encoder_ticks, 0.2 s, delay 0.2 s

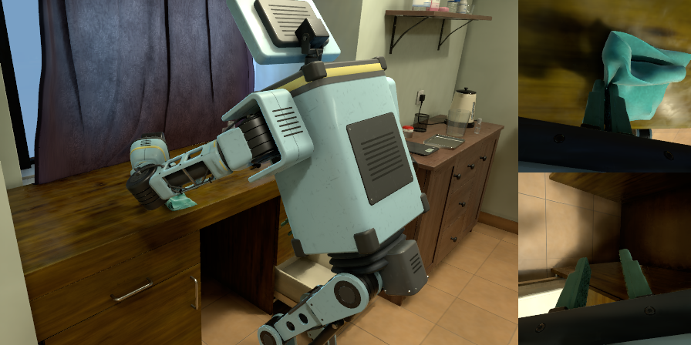R joints 10 50 -42 111 -8 -24 -40, 332 -224 605, 61 37 -70, 66 24 71, 36. L joints 81 31 -55 83 64 -94 34, 564 197 795, -2 -14 -99, -11 -98 14, 4. Torso joints 401. Base. Camera -560 934 1399, 63 -69 -36, -73 -68 4
2167,2613,1576,3317,1953,1778,1589,36,2971,2400,1421,2988,2781,977,2439,4,401,0,0,2048

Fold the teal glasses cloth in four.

2167,2613,1576,3316,1952,1778,1589,36,2983,2396,1427,2998,2787,958,2450,5,401,0,0,2048
